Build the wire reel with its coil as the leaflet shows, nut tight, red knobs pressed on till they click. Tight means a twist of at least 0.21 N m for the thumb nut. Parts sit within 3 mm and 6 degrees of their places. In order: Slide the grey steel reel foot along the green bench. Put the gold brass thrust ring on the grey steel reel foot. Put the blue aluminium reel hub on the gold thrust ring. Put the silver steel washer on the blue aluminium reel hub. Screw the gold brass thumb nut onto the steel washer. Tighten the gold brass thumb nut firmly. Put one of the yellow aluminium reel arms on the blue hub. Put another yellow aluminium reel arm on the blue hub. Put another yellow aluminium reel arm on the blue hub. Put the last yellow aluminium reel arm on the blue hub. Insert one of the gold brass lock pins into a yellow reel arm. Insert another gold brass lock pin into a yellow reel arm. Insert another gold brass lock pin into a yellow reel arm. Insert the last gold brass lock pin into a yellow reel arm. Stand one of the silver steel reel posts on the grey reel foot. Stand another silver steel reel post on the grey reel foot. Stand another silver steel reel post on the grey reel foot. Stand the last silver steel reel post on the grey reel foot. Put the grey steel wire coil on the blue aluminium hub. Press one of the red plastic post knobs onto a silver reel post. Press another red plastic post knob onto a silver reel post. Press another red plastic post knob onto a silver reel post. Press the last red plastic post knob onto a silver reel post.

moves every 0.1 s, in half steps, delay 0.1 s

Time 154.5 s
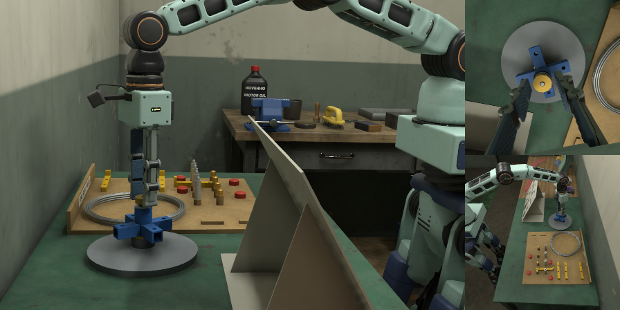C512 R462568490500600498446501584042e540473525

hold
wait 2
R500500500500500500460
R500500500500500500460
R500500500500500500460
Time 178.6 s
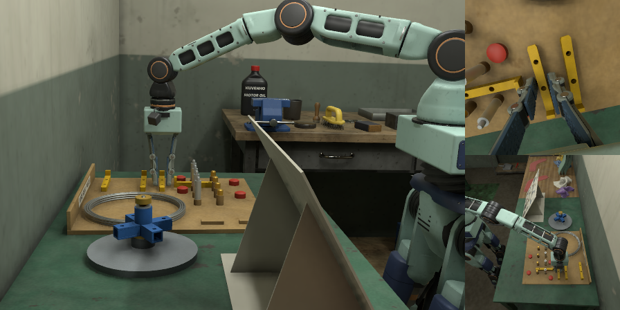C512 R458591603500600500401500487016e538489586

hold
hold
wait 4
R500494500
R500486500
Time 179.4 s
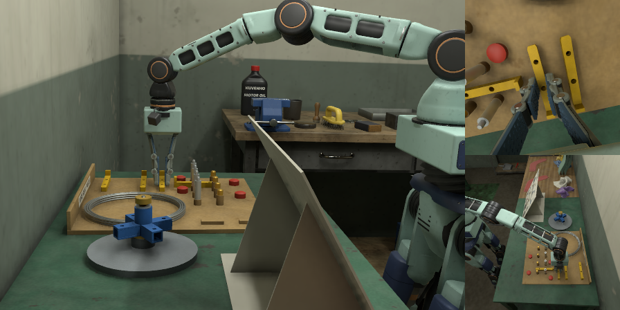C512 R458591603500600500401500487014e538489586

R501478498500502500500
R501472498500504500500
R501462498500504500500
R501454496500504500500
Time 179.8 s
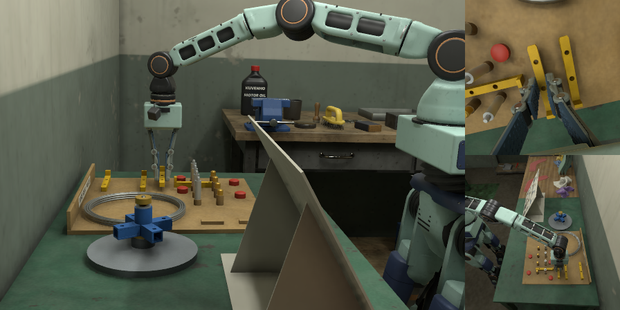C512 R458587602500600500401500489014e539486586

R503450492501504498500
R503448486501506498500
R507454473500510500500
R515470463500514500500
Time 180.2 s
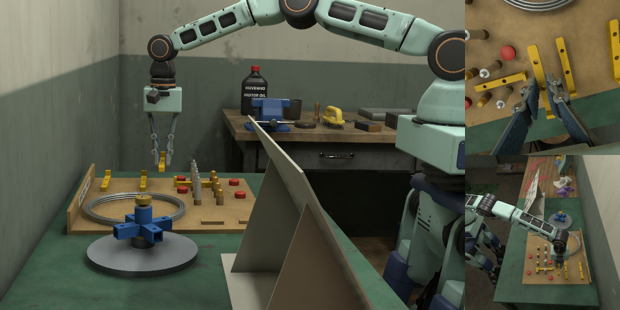C512 R458576601500600501400500492014e540478585

R518482449498516499500
R519490439498518499500
R520494435501518498500
R522494436501518498500
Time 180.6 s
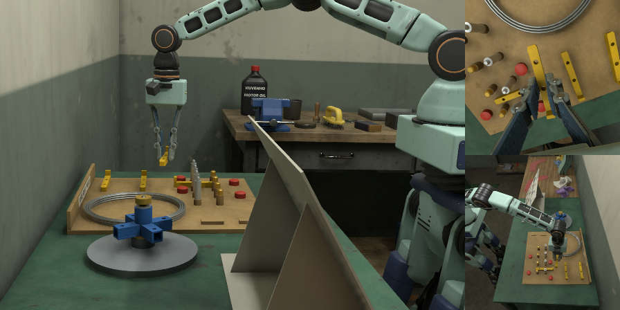C512 R462571590500600500400500504014e543468581

R520494435498518499500
R520494435498520499500
R520494435500520500500
R520494437500518500500
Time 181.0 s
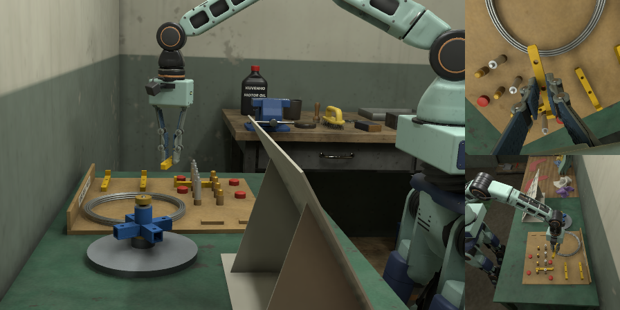C512 R466570576500600500402500519014e544460574

R520494435500518500500
R520494435501518498500
R520494435501518498500
R520494437498518499500
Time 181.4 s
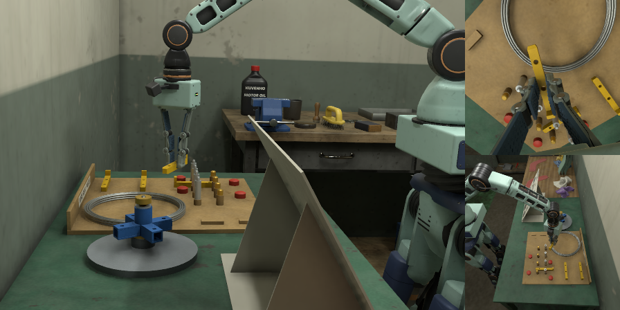C512 R470569562500600500405500532014e546454566

R521496439498520499500
R521496438500520500500
R522500436500518500500
R522502436500518500500
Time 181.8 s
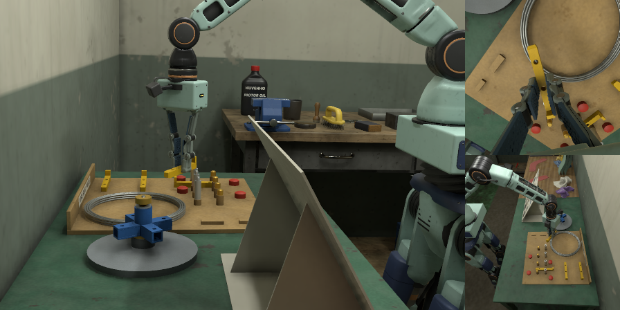C512 R475568548500600500411500546014e548450559

R523506438500520500500
R525510441500522500500
R525512439500522500500
R525512439500522500500
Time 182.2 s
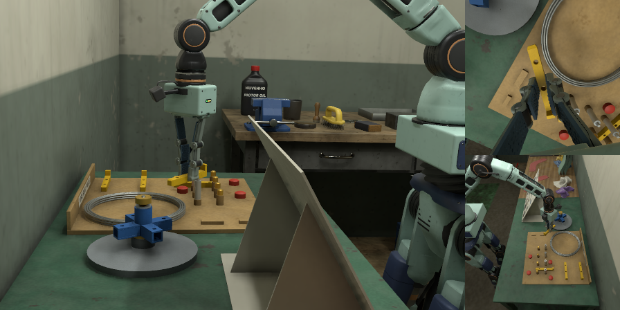C512 R480569535500600500419500559014e550448550

R525512441500522500500
R525512439498522499500
R522514442498520499500
R518516447500518500500
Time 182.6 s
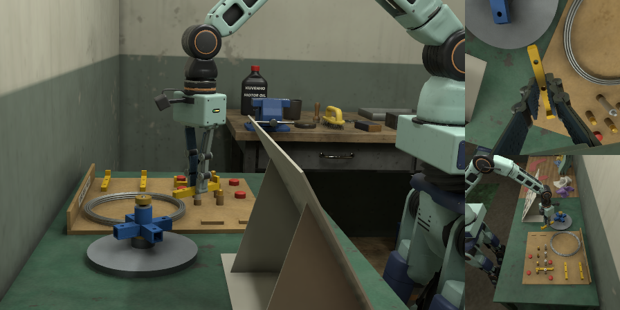C512 R486572521500600500430500572014e551447542

R515520456501514498500
R508522465500512500500
R503524473500508500500
R498522482500506500500
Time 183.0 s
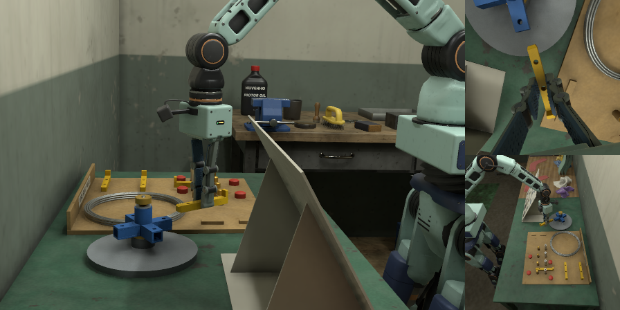C512 R489577511500600500439500579014e551449535

R498520489
R498516493499502502500
R499508497
hold
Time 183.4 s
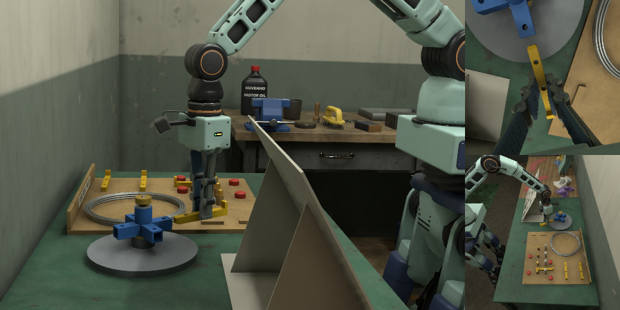C512 R488581508500600500442500581014e549452533

hold
hold
R499498497
R497498497
R494500494
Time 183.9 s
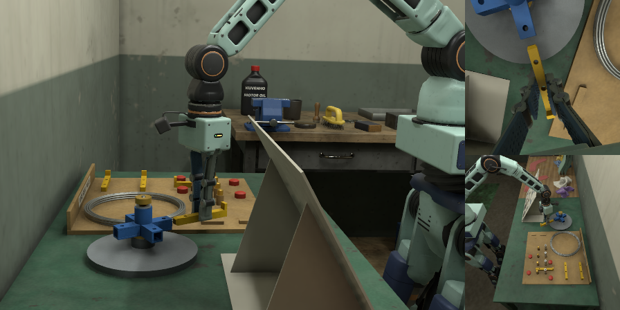C512 R488581508500600500442500581014e549452533

R492500493
R493500496
R493498496
R493500496
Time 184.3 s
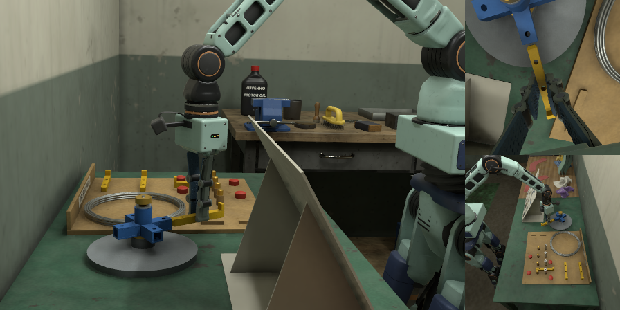C512 R486581507500600500442500581014e548453532

R493500496
R493500496
R493500496
R493500496
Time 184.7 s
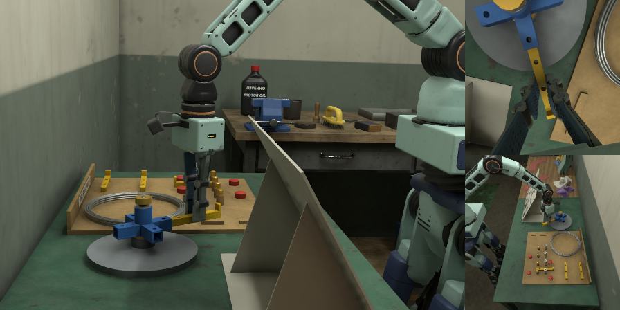C512 R485581506500600500442500581014e548454532

R493498496
R492498493
R492500493
R490500492
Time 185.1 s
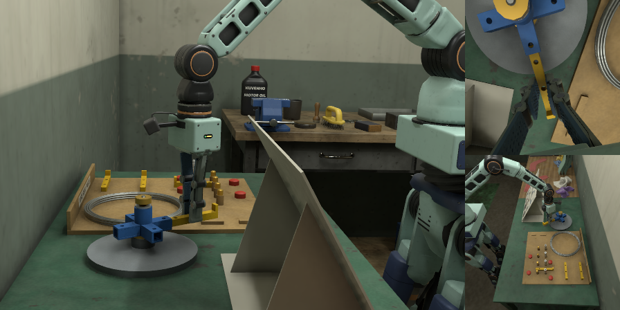C512 R483581505500600500442500581014e547456531

R489500494
R492500493
R492500493
R492498493
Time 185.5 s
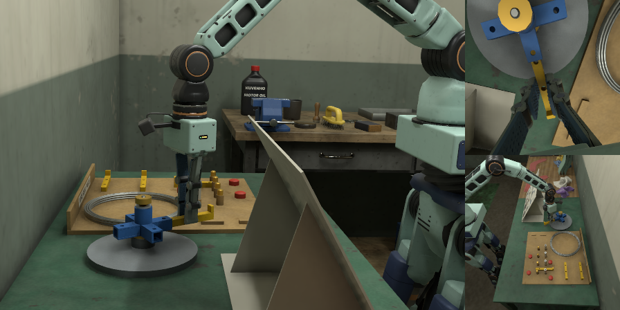C512 R481581503500600500442500581014e546457530

R491500495
R491500495
R493498496
R495500496
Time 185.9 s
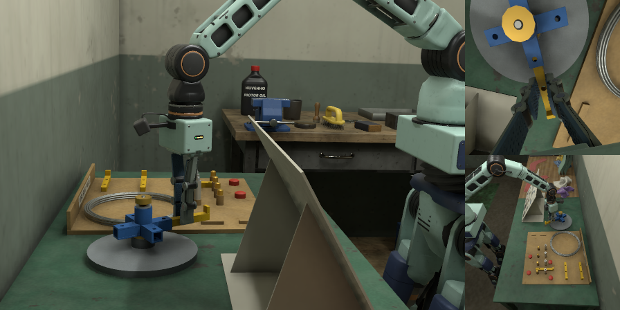C512 R479581502500600500442500581014e545459529

R497500497
R497498497
R497498497
hold
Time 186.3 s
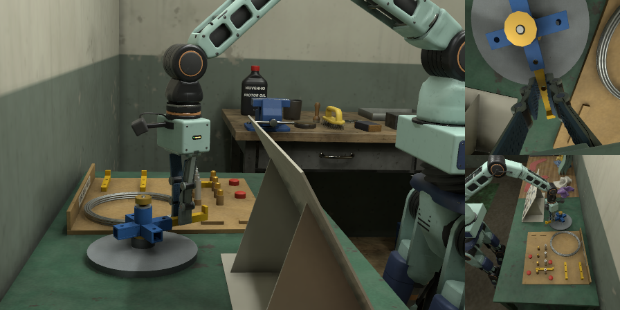C512 R478581501500600500442500581014e545460529

R498500499
hold
R498500499
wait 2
R498500499500498500500
R497500503500494500500
R494500504500490500500
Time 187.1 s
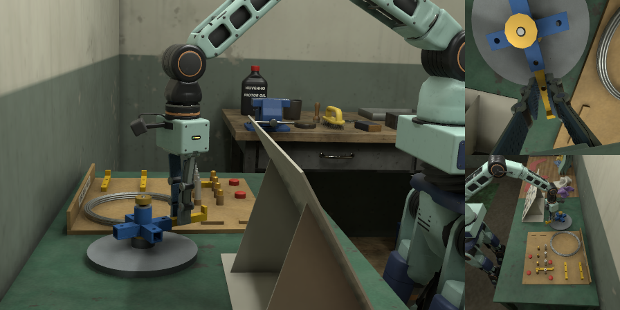C512 R478581501500600500441500581014e545460529

R492500506500488500500
R491500508500484500500
R490500509500484500500
R489500507500484500500
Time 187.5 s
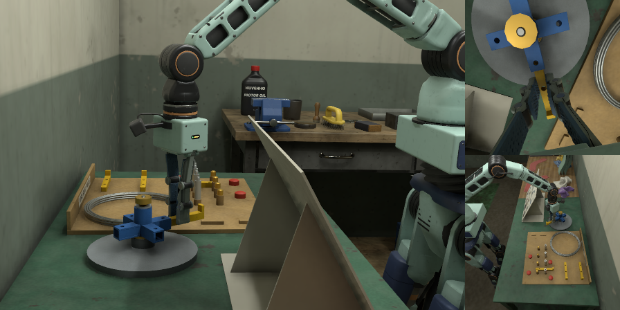C512 R477581503500600500434500575014e544461530

R491500508500482500500
R491500508499482502500
R489500507499484502500
R489498507500484500500
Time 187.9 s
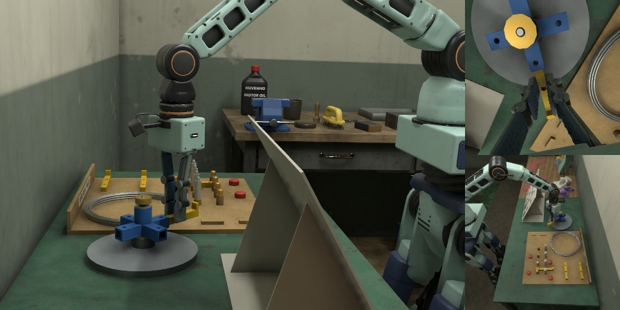C512 R475581505500600500425500566014e543462533

R490500505500484500500
R490500505500482500500
R490500505500484500500
R490500505500484500500
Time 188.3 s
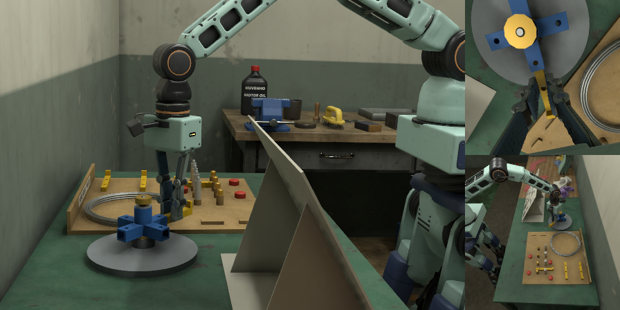C512 R473581506500600500417500556014e541464534

R490500505499484502500
R488502504499484502500
R489500502500484500500
R489500502500484500500
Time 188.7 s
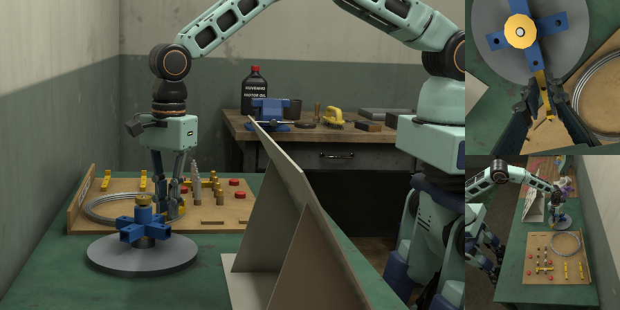C512 R471581507500600500411500545014e540465536

R489500502500482500500
R489500502500482500500
R489500502500484500500
R489500501499484502500
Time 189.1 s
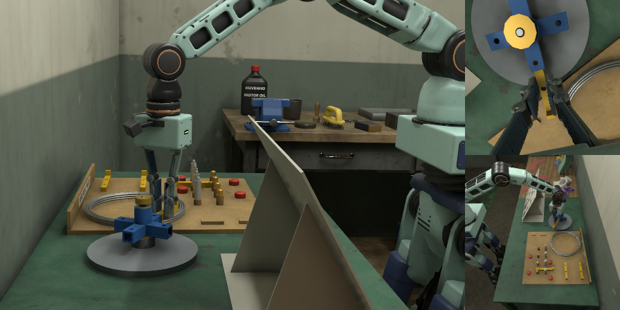C512 R469581508501600501405500533014e539467537

R489500501499484502500
R489500501500484500500
R489500501498484499500
R489500501498482499500
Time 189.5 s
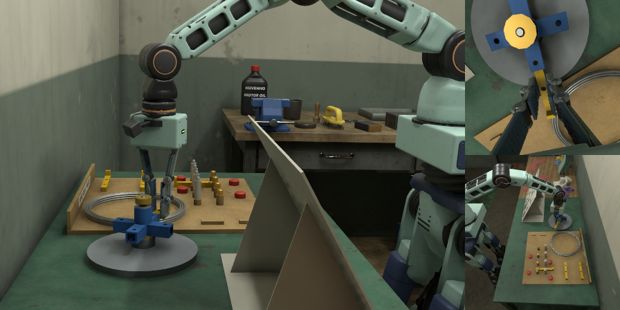C512 R466581509500600501402500521014e538469538

R489500501500482500500
R489500501500484500500
R489500501499484502500
R488500498499484502500
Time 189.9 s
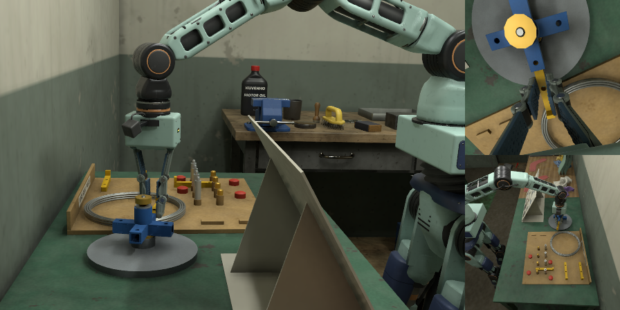C512 R464581509501600500400501508014e537472539

R488500498500484500500
R488500498500482500500
R488500498500482500500
R490500499500484500500
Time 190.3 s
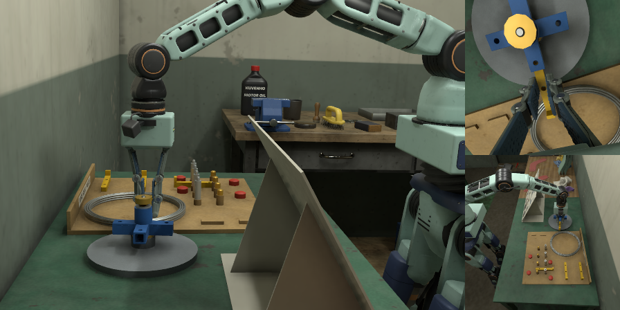C512 R462581509500600500400500495014e536475539

R491500497500484500500
R489500496499484502500
R489500496499484502500
R489500496500484500500
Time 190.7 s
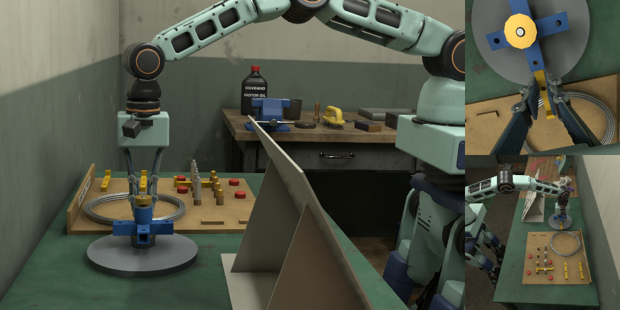C512 R459581509500600500402500482014e535478539

R489500496500482500500
R489500496500482500500
R491500497500484500500
R489500494500484500500
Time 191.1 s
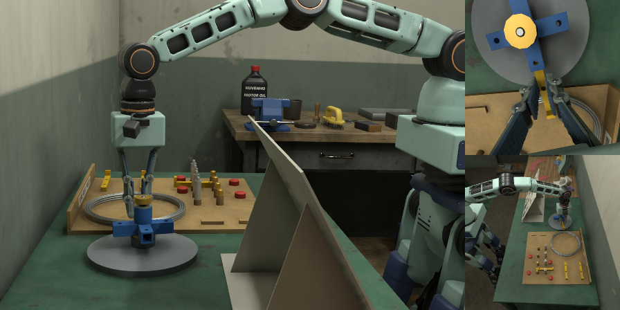C512 R457581509500600500405500469014e534482538

R491500495500484500500
R491500495500484500500
R489500494500482500500
R489500494500482500500
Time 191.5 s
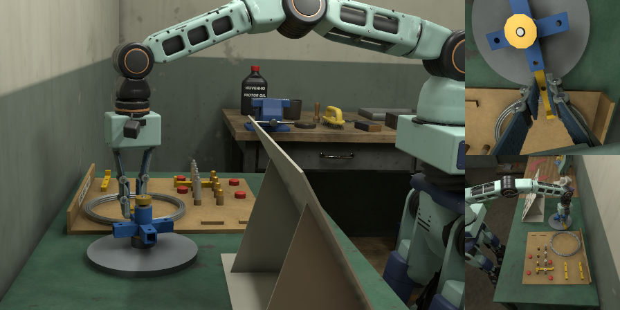C512 R455581508500600501409500458014e533486537

R490500492497484501500
R492500493497484501500
R492500493500486500500
R494500494500490500500
